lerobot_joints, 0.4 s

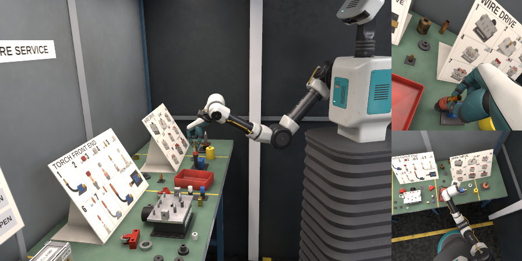R joints 35 1 86 -22 -91 34, 580 -300 151, 1 1 -100, 76 -65 0, 1, tips 15 35 124, 16 59 126, 7 44 63, -10 41 57, -22 41 52. Torso joints 456. Base. Camera 775 1044 600, -14 -95 -27, -99 16 -4
{"j1.pos": 35.3, "j2.pos": 0.7, "j3.pos": 85.9, "j4.pos": -22.0, "j5.pos": -91.0, "j6.pos": 34.4, "grip.pos": 1, "thumb_x.pos": 15.3, "thumb_y.pos": 34.8, "thumb_z.pos": 124.3, "index_x.pos": 15.7, "index_y.pos": 58.5, "index_z.pos": 126.0, "middle_x.pos": 6.9, "middle_y.pos": 43.9, "middle_z.pos": 63.5, "ring_x.pos": -10.2, "ring_y.pos": 40.7, "ring_z.pos": 56.7, "little_x.pos": -21.6, "little_y.pos": 40.7, "little_z.pos": 51.7, "t1.pos": 456.4, "forward.pos": 0.0, "left.pos": 0.0, "turn_left.pos": 0.0}

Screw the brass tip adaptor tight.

{"j1.pos": 45.0, "j2.pos": -3.9, "j3.pos": 65.1, "j4.pos": -40.6, "j5.pos": -102.2, "j6.pos": 72.5, "grip.pos": 0, "thumb_x.pos": 16.5, "thumb_y.pos": 49.3, "thumb_z.pos": 119.6, "index_x.pos": 18.2, "index_y.pos": 43.4, "index_z.pos": 120.7, "middle_x.pos": 6.9, "middle_y.pos": 44.4, "middle_z.pos": 62.9, "ring_x.pos": -10.1, "ring_y.pos": 42.7, "ring_z.pos": 55.9, "little_x.pos": -21.5, "little_y.pos": 41.6, "little_z.pos": 50.8, "t1.pos": 456.4, "forward.pos": 0.0, "left.pos": 0.0, "turn_left.pos": 0.0}
